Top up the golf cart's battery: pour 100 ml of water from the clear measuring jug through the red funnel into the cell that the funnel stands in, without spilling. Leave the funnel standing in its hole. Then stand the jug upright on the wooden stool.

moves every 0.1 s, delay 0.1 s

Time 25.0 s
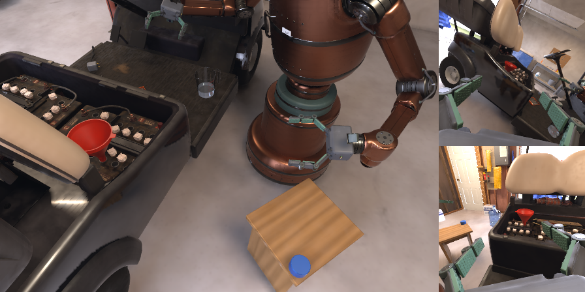C550 R440654539483520403404474512138e534661622 L557662392401509513510475596138e678654450

hold
R501501500
R504505499501500499500e504503498
R509512498503501498500e510507495
R515522497505502496500e517512492
R521532498508504494500e525516488
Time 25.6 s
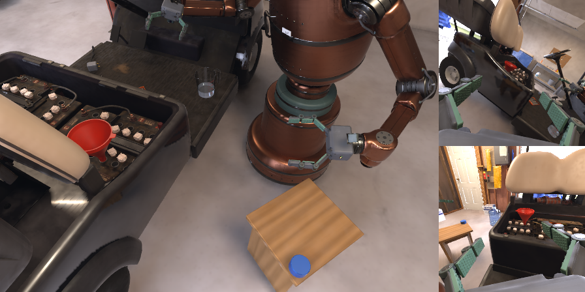C550 R441655539483521404404474512138e535662621 L557663392401509513510475596138e678654450

R526542500510506492500e533519484
R529549503512509490500e540521480
R532556509515511488500e547522476
R533561516517515486500e552521473
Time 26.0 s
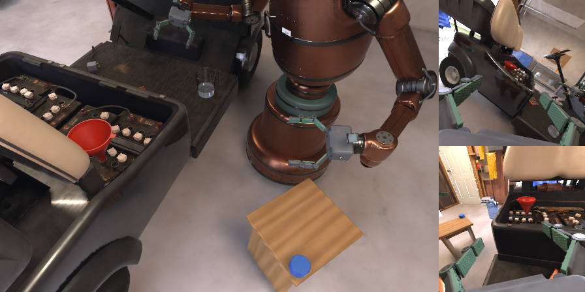C550 R449668539479532408403480515138e545668617 L557662391401509513510475596138e678654450

R534564524518518484500e555519470
R535565533519522483500e558516468
R537565542520525481500e558512467
R539562549521527480500e557507466
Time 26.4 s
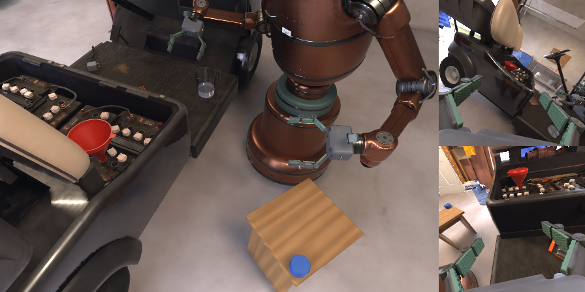C550 R460689546469554422406492532138e564675607 L557663392401509513510475596138e678654450

R542557555520529480500e554503466
R544550557519528481500e550500467
R544543557518527483500e544498470
R542534552516524485500e536497474
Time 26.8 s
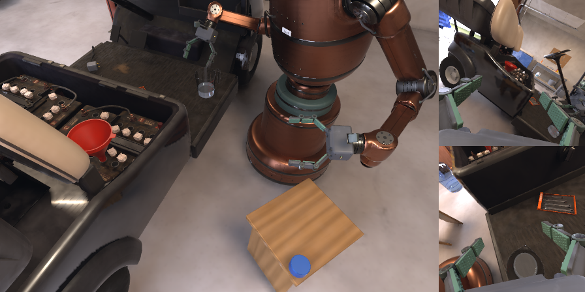C550 R473709564462576448420501560138e583676596 L557663391401509513510475596138e678654450

R537526544513521487500e528497478
R529517533510516490500e520497484
R519510521506510493500e511498490
hold
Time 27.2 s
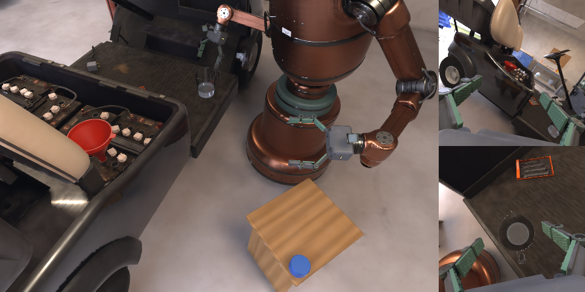C550 R486719580464589471438501579138e595675588 L557663391401509513510475596138e678654450

R503502504
hold
R500500500
hold
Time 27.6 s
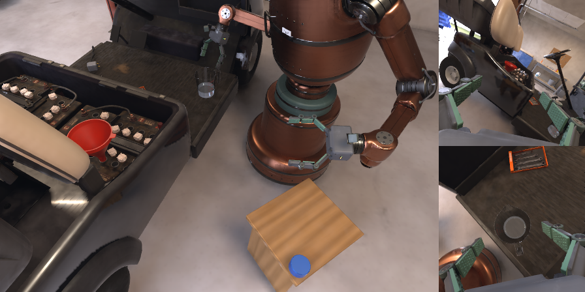C550 R488720583466591475442500581138e596675587 L557663391401509513510475596138e678654450

hold
R499509498
R497518496500499500500
R494529494500498500500
R492534493e494503494
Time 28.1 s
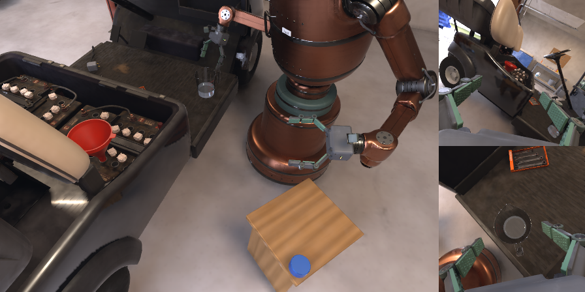C550 R488722582466591475441501581138e596675586 L557663391401509513510475596138e678654450

R490537492501498500500e492503492
R489537491e491504490
R488534490e489504492
R489533491e489504492
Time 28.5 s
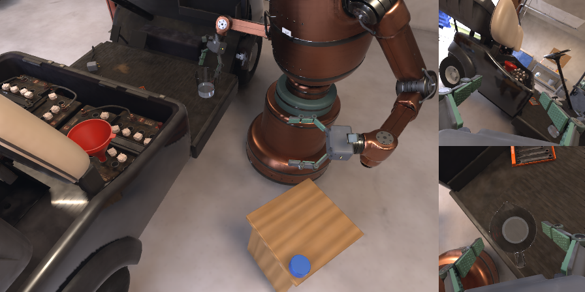C550 R485734579467591474439500579138e593676584 L557662391401509513510475596138e678654450

R491527493e491503494
R492520494e493502495
R496512497e496501497
hold
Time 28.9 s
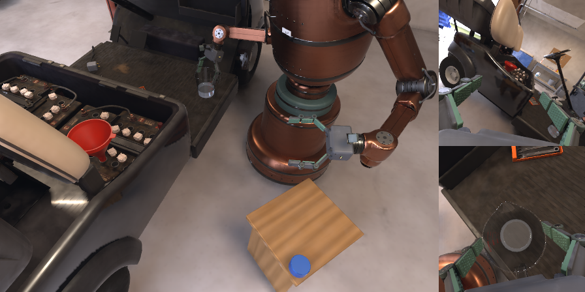C550 R481744577467591475439500579138e590677582 L557663391401509513510475596138e678654450

hold
hold
R500499500500500500462
hold
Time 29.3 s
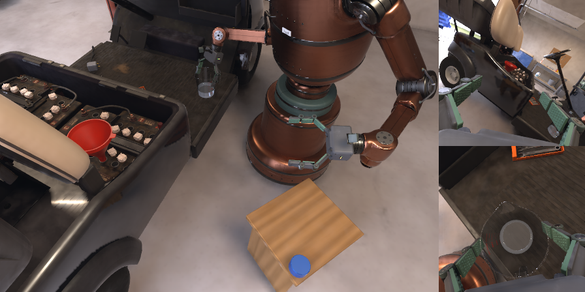C550 R481745576467591475439500579138e589677582 L557663391401509513510475596138e678654450

hold
hold
hold
hold
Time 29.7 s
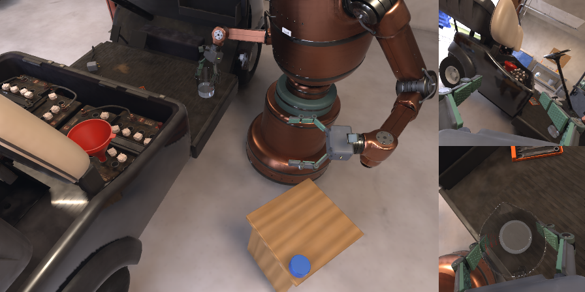C550 R481745577466591475439499579117e589677582 L557663392401509513510475596138e678654450

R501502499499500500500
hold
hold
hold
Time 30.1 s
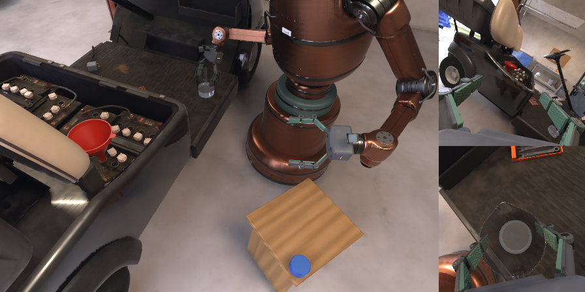C550 R481745577466591475439500579116e589677582 L557663391401509513510475596138e678654450

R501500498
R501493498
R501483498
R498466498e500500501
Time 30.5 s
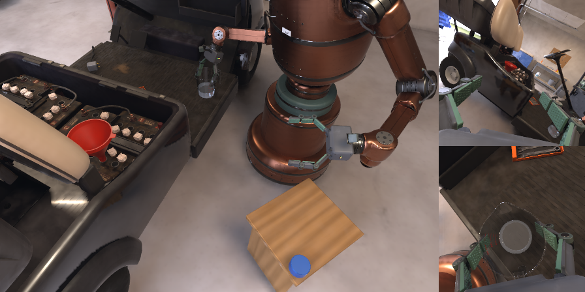C550 R481745576467591474439500579116e590677582 L557663392401509513510475596138e678654450

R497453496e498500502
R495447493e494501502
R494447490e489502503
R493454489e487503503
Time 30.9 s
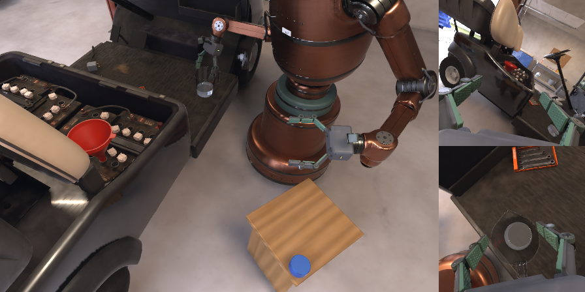C550 R480730575466590474439500580119e590677582 L557662391401509513510475596138e678654450

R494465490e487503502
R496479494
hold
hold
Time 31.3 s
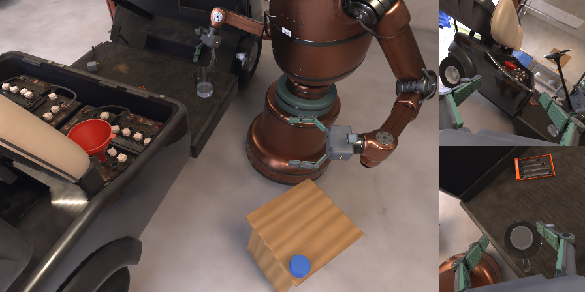C550 R478718572466591474439500580119e586678583 L557663391401509513510475596138e678654450

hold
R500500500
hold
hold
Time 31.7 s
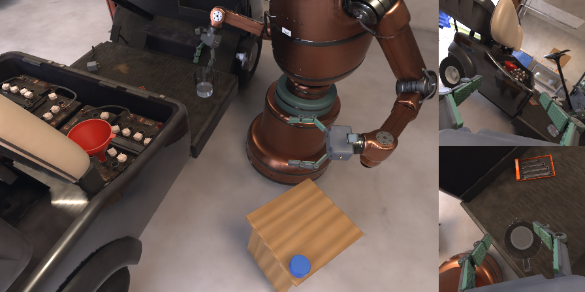C550 R478718572466591474439500579102e585678583 L557663391401509513510475596138e678654450

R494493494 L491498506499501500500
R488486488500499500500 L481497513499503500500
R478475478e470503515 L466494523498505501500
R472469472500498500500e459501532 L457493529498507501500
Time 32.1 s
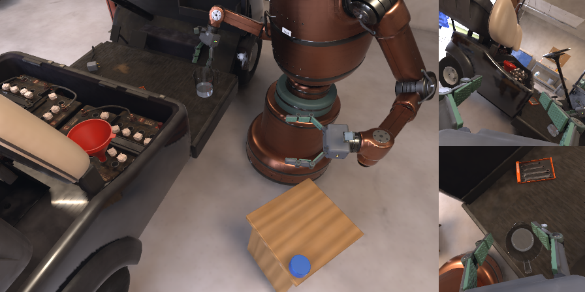C550 R476715569466591474439500579100e583679583 L553662394401509515512475596138e677655449

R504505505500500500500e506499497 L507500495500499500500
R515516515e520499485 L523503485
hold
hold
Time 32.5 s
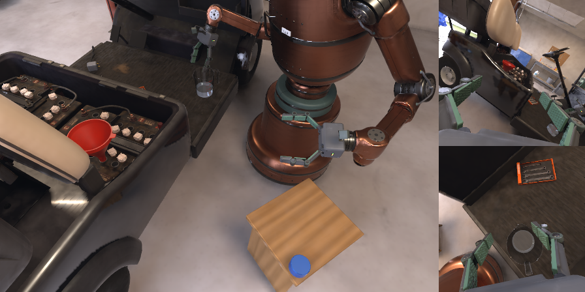C550 R475715569467591474439500579100e580679585 L553662394402509515512476596138e676655448

hold
R502509507500502500538
R505517513500503500500
R506527519500504500500
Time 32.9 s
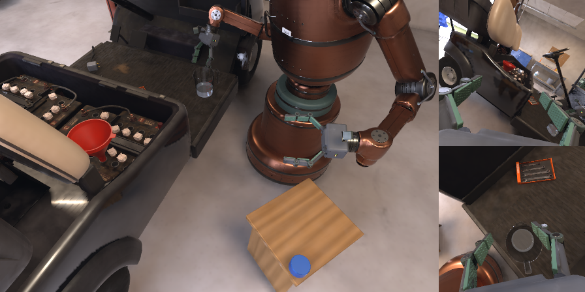C550 R476716570466590474440500580103e583679583 L553662394401509515512476596138e677655449

R507529521500505500500e514497498
R507526519
R505521515501504500500
R503513509
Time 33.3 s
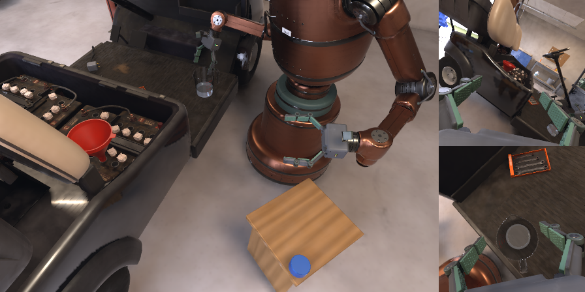C550 R478726577465591476443500582135e587678583 L553662394401509515512476596138e677655449

hold
hold
R500500500500500500500
hold
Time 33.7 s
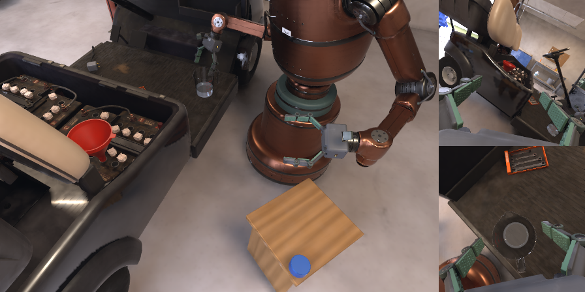C550 R479728578465591477445500583138e588677583 L553662394401509515512476596138e677655449

hold
hold
R500507499
R501516498
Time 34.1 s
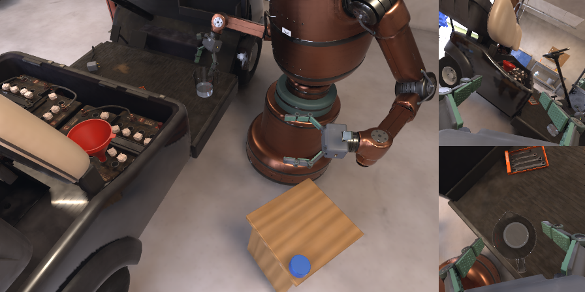C550 R479728578465591477445500583138e588678583 L553662394401509515512476596138e677655449

R501525497
R501529497e502500493
R500530498e500500493
R500529499e499501494
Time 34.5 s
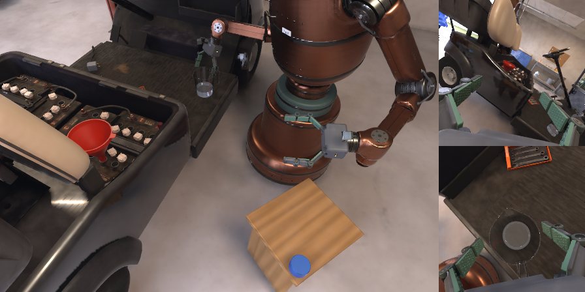C550 R479736577465591477445500583138e589677583 L553662394401509515512476596138e677655449

R501525500e500501496
R501520500e500501498
R501512500e500500498
hold
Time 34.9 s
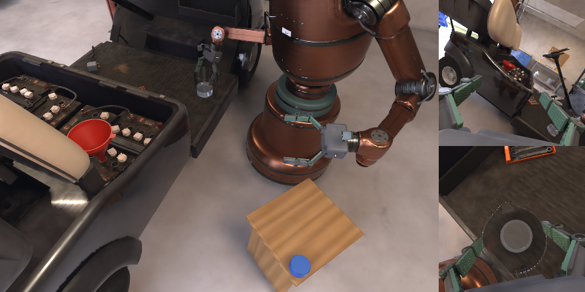C550 R479744577465591477445500583138e588678581 L553662394401509515512476596138e677655449

hold
R500500500
hold
hold
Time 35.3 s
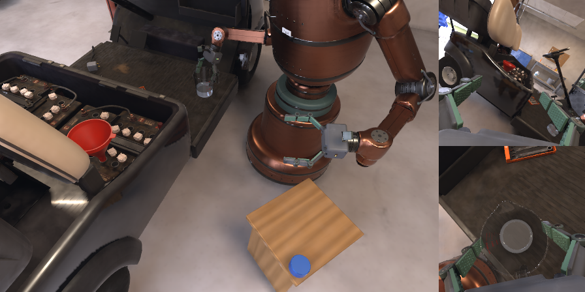C550 R479745577465591477445500583138e588678581 L553662394401509515512476596138e677655449

R500500500500499500462
hold
hold
hold
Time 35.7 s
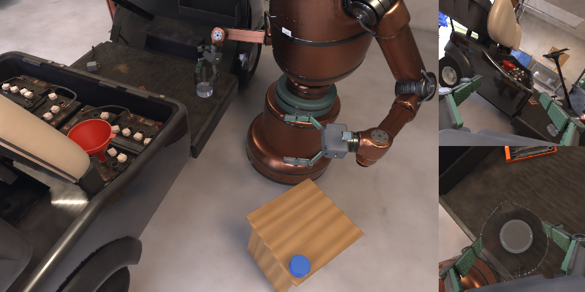C550 R479745577465591477444500583138e588678581 L553662394401509515512476596138e677655449

hold
hold
hold
hold
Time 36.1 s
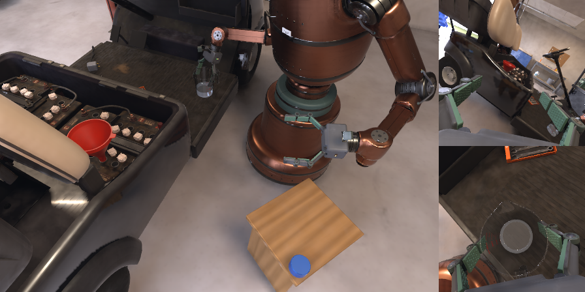C550 R479745578465591477444500583123e588678581 L553662394401509515512476596138e677655449

hold
hold
R501501498
hold
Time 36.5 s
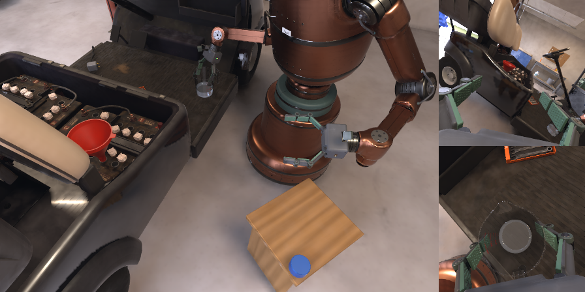C550 R479745578465591477444500583117e588678581 L553662394401509515512476596138e677655449

hold
hold
hold
hold
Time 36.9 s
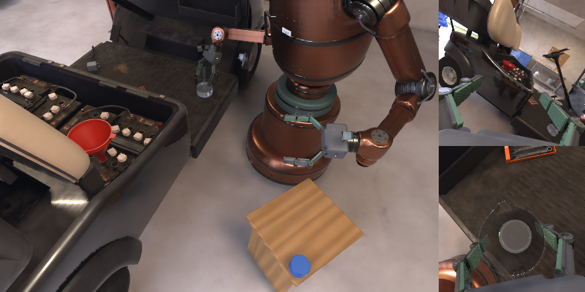C550 R479745578465591477444499583116e588678581 L553662394401509515512476596138e677655449

R501492498
R501482498
R498465497e501500501
R497453496e498500501
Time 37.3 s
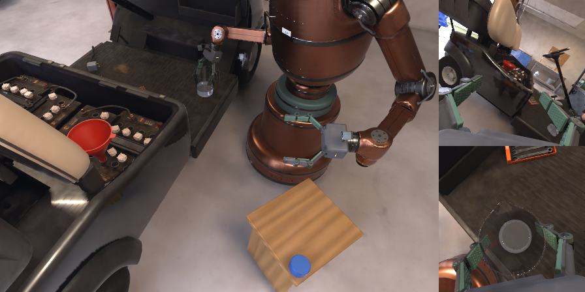C550 R479742577465591477444500583116e589678581 L553662394401509515512476596138e677655449

R495446493e494501501
R493446490e490502501
R493452489
R493462490
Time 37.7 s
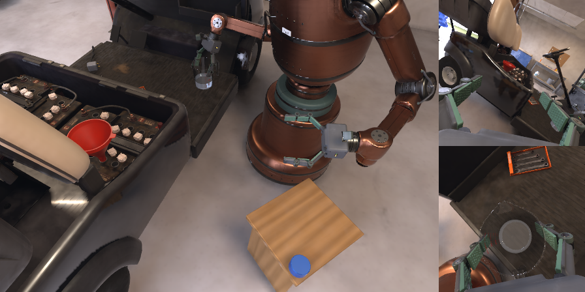C550 R478725575465591477444500583116e587678582 L553662394401509515512476596138e677655449

R496476493
hold
hold
hold
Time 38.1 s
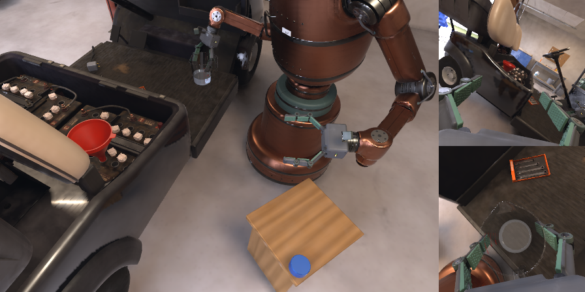C550 R476718573465591477444500583116e584678582 L553662394401509515512476596138e677655449

R500498500
hold
R497494497 L495499504500501500500
R491488492 L486498510499502500500
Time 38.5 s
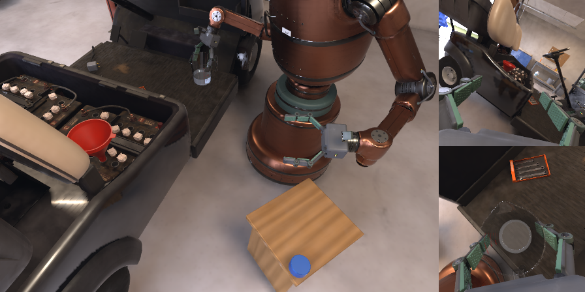C550 R476718572465591476444500583116e584678582 L553662394401509515512476596138e677655449

R483479483500499500500e479502515 L472496519498504500500
R476470475500498500500e466500533 L459494527497506501500
R471463468500497500500e454497547 L450492534497508501500
R467458465e442494550 L445491538497509501500
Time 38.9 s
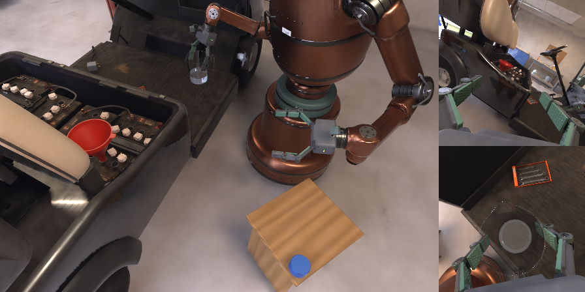C550 R471711567466591476443500582116e578679586 L543661400402509519517478596138e674657446

R466457463499497500500e434489547 L442490540497509501500
R465456462499497500500e427484543 L441490541496509501500
R465456462499496500500e423478538 L441490540496509501500
R465455462e420472532 L442490540496509500500
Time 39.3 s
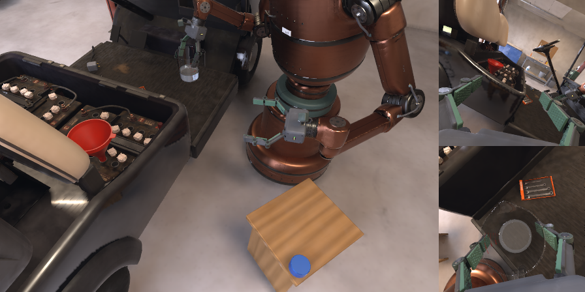C550 R459697554467591475441500581116e557676601 L524658413405508529527482595138e664662436

R465455462500496501500e420466527 L442490540496509500500
R465455463e420460521 L441490540496509500500
R465455462500496501500e423457513 L441491540496509501500
R465456461499497500500e427456503 L441491540497509501500
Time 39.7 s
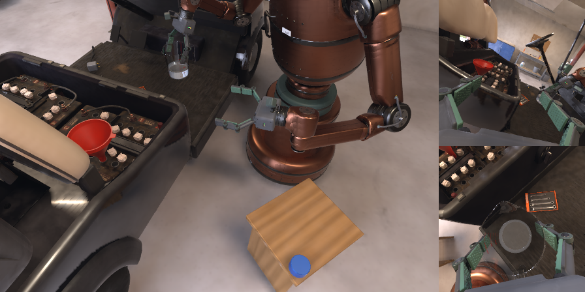C550 R448683541467591474438500578116e529666610 L503654426408509538537486592138e649666424

R465456459499496500500e433459491 L441491540497510501500
R466458457e438460483 L441490540496510500500
R467460454499496501500e444462476 L441490540496509500500
R469462452499496501500 L441490540496509501500
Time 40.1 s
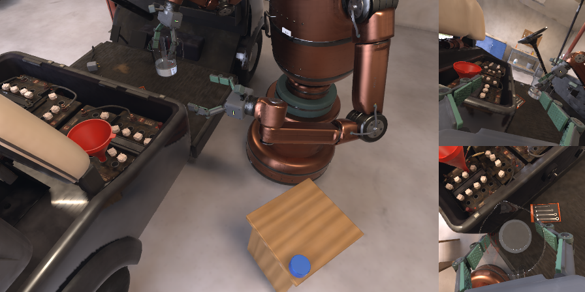C550 R437669527469591473435500576116e506651608 L483651439413510548547490587138e627669415

R472465448499495501500 L442491540496509501500
R475469445500495501500 L441491540496509501500
R478473442500495501500 L442493540496509500500e427492504
R480475443500496501500e469472456 L442494540496509500500e428490510
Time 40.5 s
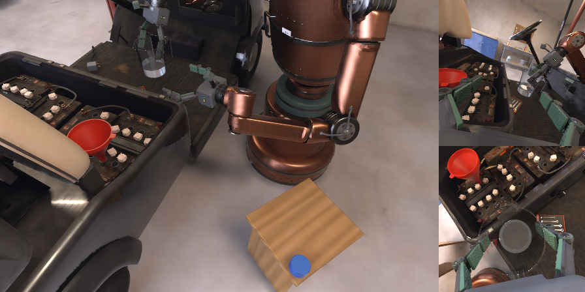C550 R427659509470591471431500572116e490641595 L463648452418511557557495582138e603668412

R483478447499496501500e474472461 L448502537496509500500
R485481454499497501500 L458513531496508501500
R489485463499497500500 L471521523497507501500
R492488472 L483523516497505501500
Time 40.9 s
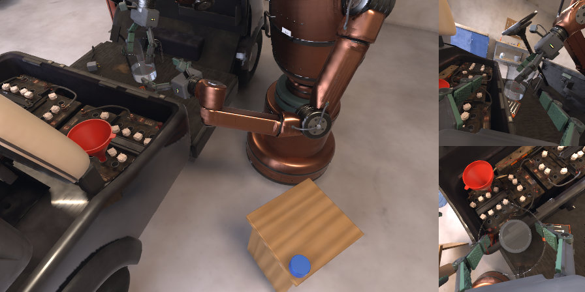C550 R422652492471591470428500569116e481632580 L446650463425513565565499576138e581665416

R495492482500498500500 L491517510498503500500
L496510505
hold
L500501500500500500500
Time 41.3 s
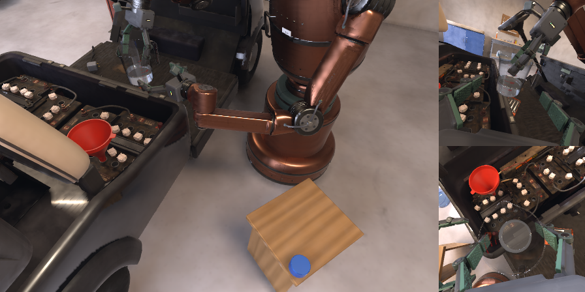C550 R420650485472591469427500568116e479628573 L442655466427514567568500573138e575665420

hold
L501499500
hold
hold
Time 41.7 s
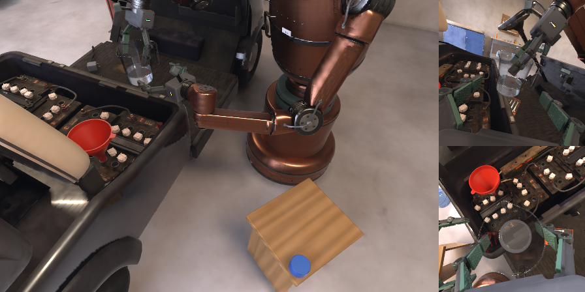C550 R420650485472591469427500568116e479628573 L442655466427514567568500573138e575665420

hold
hold
L501499500
R501497500
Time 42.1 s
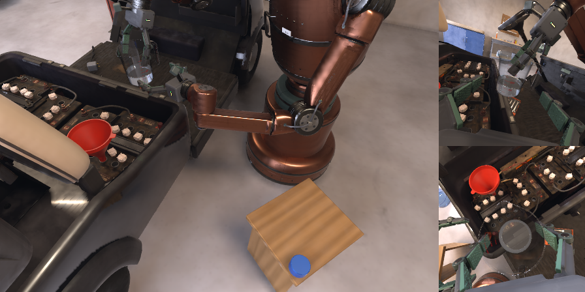C550 R420650485472591469427500568116e479628573 L442655466427514567568500573138e575665420

hold
hold
L493503507500500500496
L486507514
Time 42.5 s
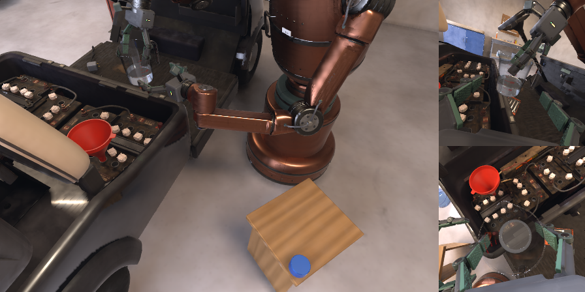C550 R420650485472591469427500568116e479628573 L442655466427514567568500573138e575665420

L477510523
L472511527
L470510529
L469508530
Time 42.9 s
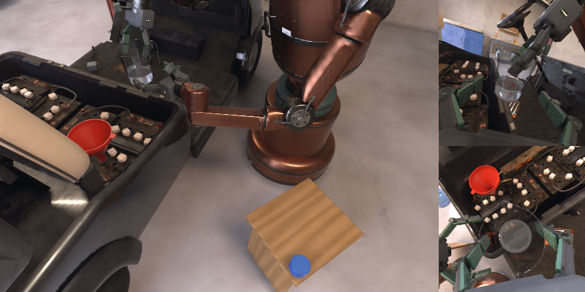C550 R420650485472591469427500568116e479628573 L434659473428514568568500573134e569665424

L470507530
L471505529
L476504524
L482503519
